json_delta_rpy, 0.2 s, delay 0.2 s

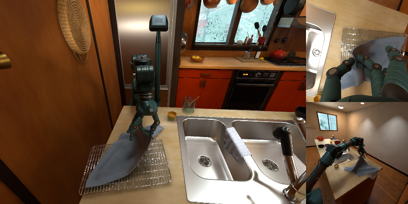R 759 161 1123, 31 6 -95, 31 -95 3, 2, tips 0 -15 145, 35 78 145, 12 5 148, -12 5 147, -35 84 143. Camera 1212 213 1552, -85 -5 -52, -7 100 0

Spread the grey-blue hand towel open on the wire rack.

{"arm": {"position": {"x": 10.6, "y": 16.3, "z": -28.0}, "rotation": {"roll": 0.6, "pitch": 0.5, "yaw": -2.0}, "grip": 0.00}}
